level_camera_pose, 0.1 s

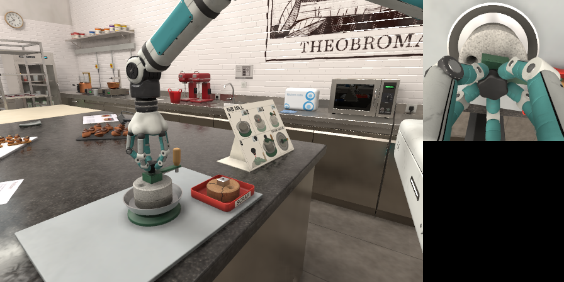R -173 246 649, 0 100 0, 99 0 14, 29, tips 0 -23 146, 21 -7 146, 13 18 147, -14 18 147, -22 -7 147. Camera 411, 0 27 96, 100 1 0
R457561412500600500599500514029t500500500i500500500m500500500r500500500l500500500

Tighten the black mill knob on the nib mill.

R457561412500600500599500515031t500499500i501500500m500501500r500501500l499500500
